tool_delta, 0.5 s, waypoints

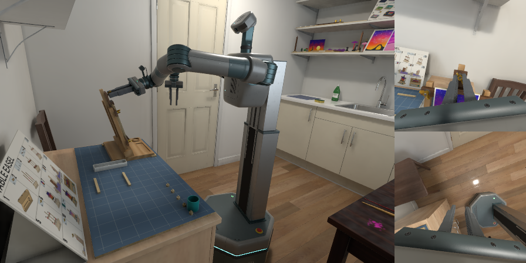R -158 309 1598, 0 100 0, 100 0 4, 30. L -439 186 1134, -82 29 -49, -56 -31 77, 14. Base. Camera 1324, 2 31 95, 100 -5 0

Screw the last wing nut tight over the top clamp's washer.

R500499500500500500500 L502500499500501653486 B501500500
